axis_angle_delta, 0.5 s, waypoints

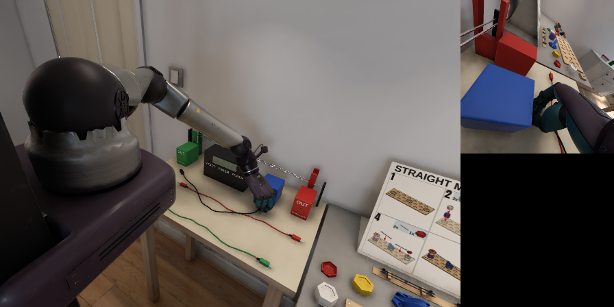R 520 -190 16, 8 -4 -100, -39 -92 1, 10, tips 15 34 125, 24 59 126, 6 59 126, -10 40 66, -21 39 60. Base. Camera -133 -303 582, 81 32 -49, 42 -90 10

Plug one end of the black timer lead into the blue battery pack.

position: 0.1 0.1 -0.2; rotation: 0.76 -0.31 0.58 0.3; gripper: 0.0; thumb: 0.1 0.5 -0.1; index: -0.1 -0.2 0.0; middle: 0.0 0.0 -0.1; ring: 0.0 0.0 0.0; little: 0.0 0.0 0.0
base: 0.0 0.0 0.0
